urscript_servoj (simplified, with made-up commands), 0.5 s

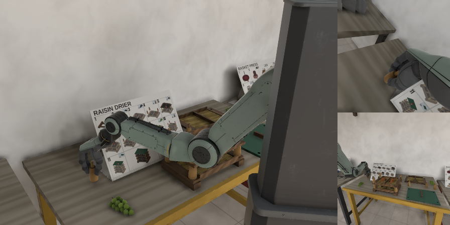R joints -68 29 67 -1 -59 2, 331 652 68, 0 0 -100, 41 91 0, 20, tips 20 36 149, 31 75 150, 8 76 150, -13 49 73. Torso joints 679. Base. Camera -660 245 782, 91 10 -41, 11 -99 1
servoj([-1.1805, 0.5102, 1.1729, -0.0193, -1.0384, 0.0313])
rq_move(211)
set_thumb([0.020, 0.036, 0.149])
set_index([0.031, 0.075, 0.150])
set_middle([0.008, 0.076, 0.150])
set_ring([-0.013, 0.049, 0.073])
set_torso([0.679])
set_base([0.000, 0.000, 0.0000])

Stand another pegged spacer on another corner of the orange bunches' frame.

servoj([-1.1248, 0.3851, 1.6321, -0.0598, -1.3772, 0.0903])
rq_move(243)
set_thumb([0.021, 0.049, 0.145])
set_index([0.030, 0.068, 0.148])
set_middle([0.008, 0.069, 0.147])
set_ring([-0.013, 0.051, 0.068])
set_base([0.000, 0.000, 0.0004])
